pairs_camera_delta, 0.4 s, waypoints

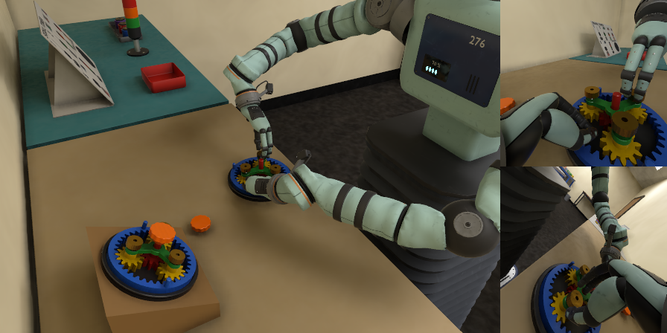R 31 -42 994, 4 87 49, 35 45 -82, 34, tips 12 17 104, 18 63 106, 3 63 106. L 24 52 949, 8 18 98, 99 9 -10, 0, tips 17 -33 103, 15 -41 103, 5 -36 58. Base. Camera 620, 0 -80 -60

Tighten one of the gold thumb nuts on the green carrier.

R: position x=-2 y=+9 z=+2 rotation rx=-0.6 ry=-44.3 rz=-33.4 grip=-14 thumb thumb_x=+0 thumb_y=+7 thumb_z=+0 index index_x=+0 index_y=-8 index_z=+0 middle middle_x=+0 middle_y=-8 middle_z=+0 | L: position x=+1 y=+8 z=+7 rotation rx=-0.1 ry=+0.8 rz=-0.2 thumb thumb_x=-4 thumb_y=-2 thumb_z=+0 index index_x=+0 index_y=-2 index_z=+1 middle middle_x=+0 middle_y=+0 middle_z=-1
